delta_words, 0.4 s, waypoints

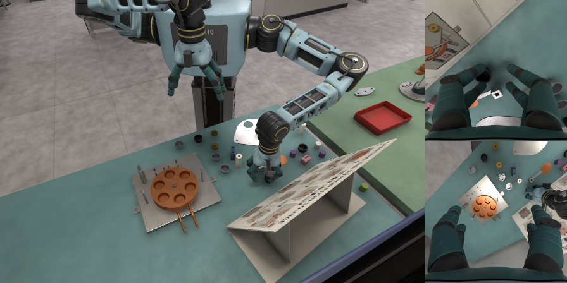R -52 351 525, 0 100 0, 98 0 -20, 112, tips 19 -66 131, 19 66 131, -19 66 131, -19 -66 131. L 149 664 475, 0 100 0, -100 0 7, 34, tips 19 25 131, 19 -25 131, -19 -25 131, -19 26 131. Base. Camera 1555, -2 72 69, 100 3 0

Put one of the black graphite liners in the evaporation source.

R right 0 tipaway 0 L right 26 up 1 away 4 ccw 5 open 1t500501500i500500500m500500500r500500500 B500500500
